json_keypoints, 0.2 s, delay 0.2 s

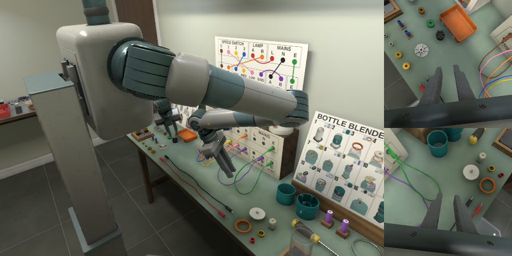R 411 -141 959, 29 -37 -88, -87 -50 -7, 27. L 410 311 962, 33 30 -90, 86 -48 15, 27. Camera -159 -741 1592, 49 74 -45, 81 -58 -7
{"right": {"points": [376.4, -96.0, 1065.3, 430.8, -129.0, 960.8, 390.5, -152.1, 957.6]}, "left": {"points": [371.3, 274.8, 1069.3, 430.5, 299.6, 965.3, 390.3, 322.1, 958.2]}}

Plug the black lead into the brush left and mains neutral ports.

{"right": {"points": [344.7, -150.3, 1016.3, 380.3, -203.0, 911.9, 334.5, -211.8, 911.1]}, "left": {"points": [340.3, 286.2, 1011.2, 378.8, 336.2, 906.5, 333.0, 344.8, 904.1]}}
